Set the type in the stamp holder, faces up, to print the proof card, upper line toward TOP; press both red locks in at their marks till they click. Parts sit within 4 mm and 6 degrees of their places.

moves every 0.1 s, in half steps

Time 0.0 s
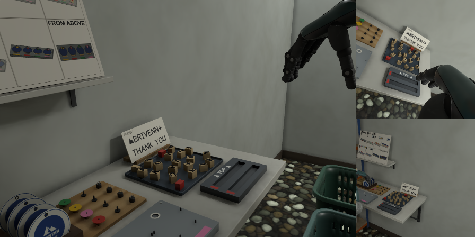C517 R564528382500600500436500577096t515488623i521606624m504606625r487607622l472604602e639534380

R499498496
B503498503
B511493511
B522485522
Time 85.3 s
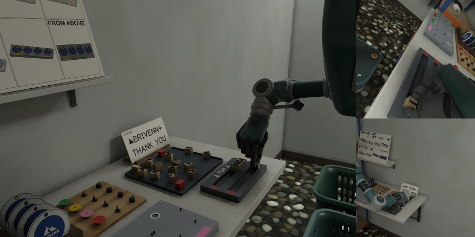C517 R555600446499600496441496419004t516533624i515560626m507545563r490543555l478542551e626535418

hold
hold
R501504496
R499500496e503494504
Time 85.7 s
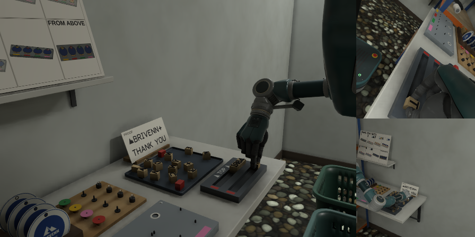C517 R555600446499600497441497419004t515533624i515560626m507545563r490543555l478542551e626534418

R499496496
R499492496
R498492498
hold
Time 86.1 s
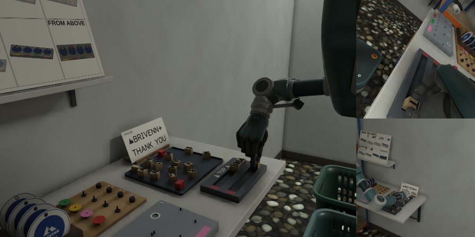C517 R555599446499600496441496419004t515533624i515560626m507545563r490543555l478542551e626533419

R500498498
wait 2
R500500500
R502502502
R504502501
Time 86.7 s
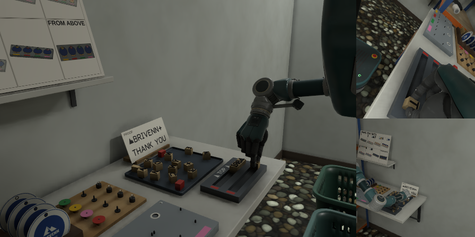C517 R555600447499600496441496419004t515533624i515560626m507545563r490543555l478542551e626533419

R504500501
hold
hold
Rt502510498i502488496
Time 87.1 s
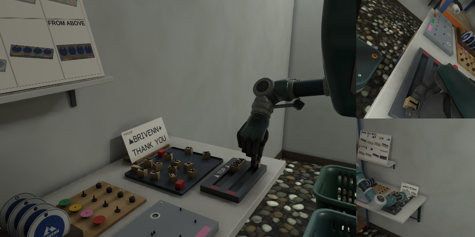C517 R556600447499600496441496419004t515533624i515560626m507545563r490543555l478542551e626533419

hold
Rt501507498i501491497
R500500498t500503499i500497499
Rt500500499i500501500
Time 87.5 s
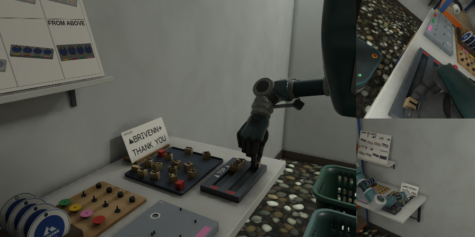C517 R556600447499600496441496419005t515532625i515560626m507545563r490543555l478542551e626533419

Rt500499499i500502500
R500500498t500498500i500502500
Rt500498500i500502500
Rt500495500i499505500m500500502r500499502l500499501
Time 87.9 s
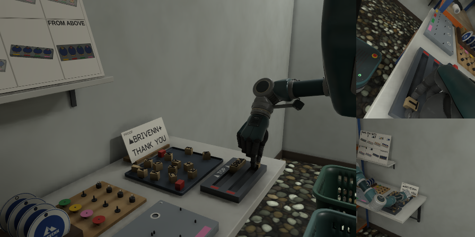C517 R556600447499600496441496419009t515530624i515563626m507545563r490542556l478542551e626533419

Rt500497500m500499505r501497503
Ri500502499m500499504r500499506l501498505
Rm500497505r500499504l501499503
Rm500498504l501499505
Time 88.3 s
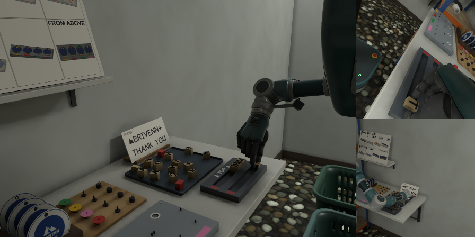C517 R556600447499600496441496419012t515527624i515566625m507542569r490540561l479540555e626533419

Rm499499503r500501504l500499504
Rm499500502r500500504l500499504
Rr500500503l500500502
Rm500501502r500500502
R500496498r500500501
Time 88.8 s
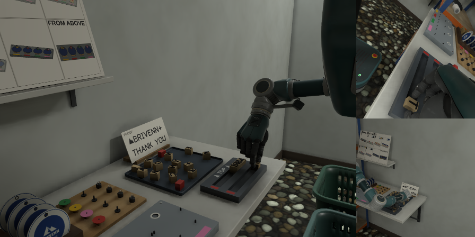C517 R556600447499600496441496419012t515527624i515566625m506542572r490540565l478539559e626533419

R500486498
R500476498m500501501
R500472498m500501501
R496474499500502500500m500501501
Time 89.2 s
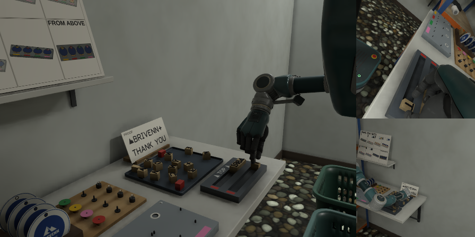C517 R556596447499600496441496419012t515527624i515567625m506543573r490540566l479539559e627532419

R476478502500510500500
R454486504500518500500t500502500
R440494504500524500500t501506499i501495499m500500499r500500499l500500499
R436500503502526500500t500499500i499500500m500500501r500500501l501500500
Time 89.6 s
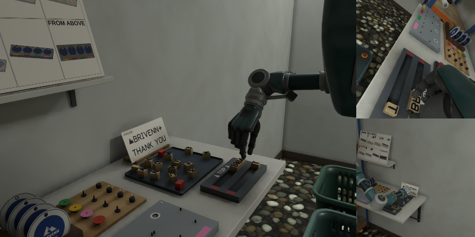C517 R549593448499600496434496425011t515529624i515566625m506543574r490540566l478539559e624533421

R436500503502526500500m500500501r500500501
R436498507502526500500i499503501l500500501
R436496507502526500500
R436496507500526500500t500499500
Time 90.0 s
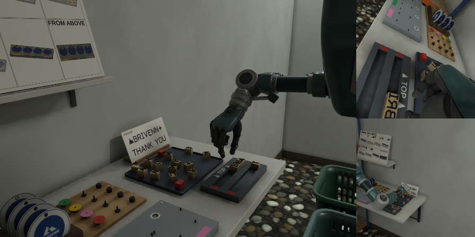C517 R533593450499600497419498441013t515527624i515567626m506543574r490540567l479539560e618537423

R438498507500526502500
R440500506502526502500t500499500
R440502504502524500500r500500499
R438502505502524500500t500499500i500501500
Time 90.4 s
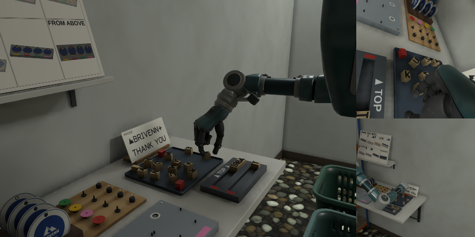C517 R520593452499600498410498457014t515526624i515567626m506543574r490540566l479539560e610541425

R436502505502526500500
R438500505502526502500t500499500
R438498507502526502500
R439498509502526500500
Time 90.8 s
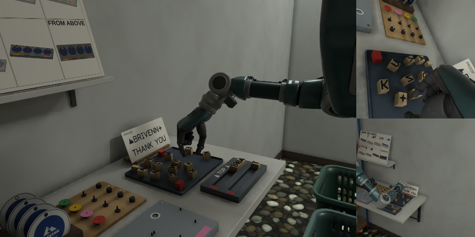C517 R506594454499600499403499476015t515525624i515568626m506543575r490540566l479539560e601545425

R437498509502526500500
R437498509502526500500
R436498507500526500500
R436498505500526500500
